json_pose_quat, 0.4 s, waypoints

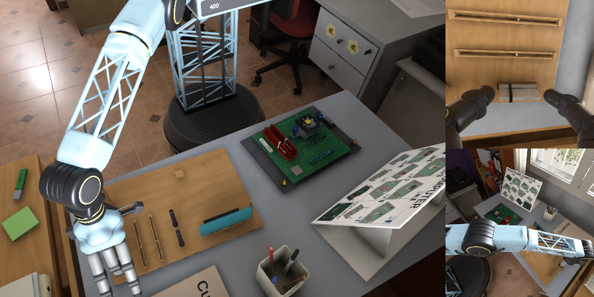R 791 -637 789, 12 -1 -99, 99 -8 12, 67, tips 0 -46 176, 30 124 157, 0 44 178, -30 124 157. Camera 1146 -508 1552, -55 27 -79, 45 89 -1
{"arm": {"position": [0.791, -0.637, 0.789], "rotation": [0.046, 0.734, 0.676, 0.041], "gripper": 0.067, "thumb": [0.000, -0.046, 0.176], "index": [0.030, 0.124, 0.157], "middle": [0.000, 0.044, 0.178], "ring": [-0.030, 0.124, 0.157]}}

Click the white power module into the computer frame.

{"arm": {"position": [0.791, -0.635, 0.789], "gripper": 0.061, "thumb": [0.000, -0.043, 0.176], "middle": [0.000, 0.040, 0.178]}}
